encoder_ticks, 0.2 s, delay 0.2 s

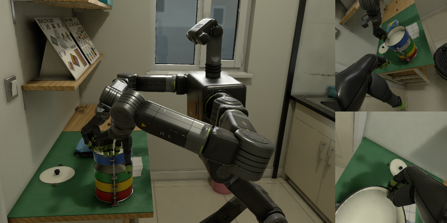R joints 92 12 -88 93 63 -94 96, 488 28 195, -17 7 -98, 95 -27 -18, 0, tips 15 40 123, 21 51 125, 4 50 125, -12 45 120, -28 49 109. L joints 98 82 -79 107 121 -78 -43, 383 335 294, 0 0 -100, -35 94 0, 96, tips 15 12 123, 21 -106 124, 4 -106 125, -13 -107 122, -28 -104 102. Torso joints 279. Base. Camera 377 1108 700, -16 -94 -31, -99 16 3
3100,2181,1049,3102,2767,982,3138,0,15,40,123,21,51,125,4,50,125,-12,45,120,-28,49,109,3168,2980,1149,3263,3426,1157,1557,96,15,12,123,21,-106,124,4,-106,125,-13,-107,122,-28,-104,102,279,0,0,2048

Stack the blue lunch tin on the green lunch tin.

3093,2180,1045,3103,2762,985,3141,0,19,76,102,18,29,113,5,39,119,-12,44,120,-28,50,109,3168,2980,1149,3263,3426,1157,1557,96,15,12,123,21,-106,124,4,-106,125,-13,-107,122,-28,-104,102,279,0,0,2048
